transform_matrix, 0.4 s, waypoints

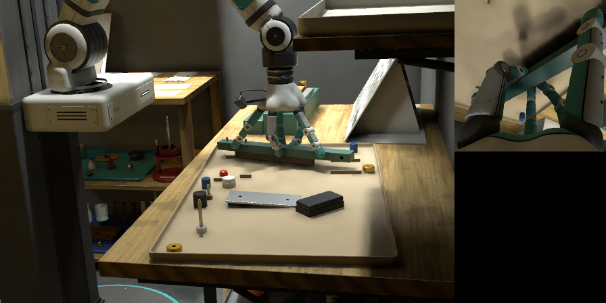R 543 -15 37, 0 0 -100, 29 96 0, 23, tips 0 -21 146, 104 -34 137, 9 17 146, -9 17 145, -105 -34 137. Base. Camera 762 -1355 438, -24 93 -29, 97 23 -6
matrix: -0.956 0.293 0.004 0.543 0.293 0.956 -0.003 -0.015 -0.005 -0.002 -1.000 0.037; gripper: 0.023; thumb: 0.000 -0.021 0.146; index: 0.104 -0.034 0.137; middle: 0.009 0.017 0.146; ring: -0.009 0.017 0.145; little: -0.105 -0.034 0.137
base: 0.000 0.000 0.000

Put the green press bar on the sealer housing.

matrix: -0.956 0.294 0.004 0.543 0.294 0.956 -0.003 -0.015 -0.005 -0.002 -1.000 0.066; gripper: 0.008; thumb: 0.000 0.002 0.132; index: 0.100 -0.032 0.140; middle: 0.001 -0.003 0.134; ring: -0.002 0.000 0.135; little: -0.100 -0.032 0.140
